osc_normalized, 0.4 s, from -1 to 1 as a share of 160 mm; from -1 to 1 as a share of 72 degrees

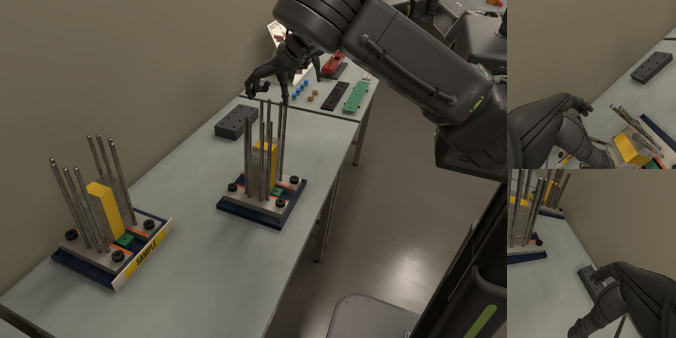R 503 -309 245, 0 0 -100, 92 40 0, 77, tips 13 -6 105, 20 84 105, 6 83 105, -9 34 55, -18 33 50. L 500 17 320, 0 0 -100, -100 1 0, 76, tips 12 5 104, 20 -84 106, 5 -83 105, -9 -34 55, -18 -33 50. Base. Camera 215 734 691, 33 -72 -61, -91 -42 1

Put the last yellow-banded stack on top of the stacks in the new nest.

[0.000, 0.000, 0.000, 0.000, 0.000, 0.000, -0.90, 0.000, 0.000, 0.000, 0.000, 0.000, 0.000, 0.000, 0.000, 0.000, 0.000, 0.000, 0.000, 0.000, 0.000, 0.000, -0.070, 0.334, 0.011, 0.000, 0.000, 0.000, -0.90, 0.000, 0.000, 0.000, 0.000, 0.000, 0.000, 0.000, 0.000, 0.000, 0.000, 0.000, 0.000, 0.000, 0.000, 0.000, 0.000, 0.000, 0.000]
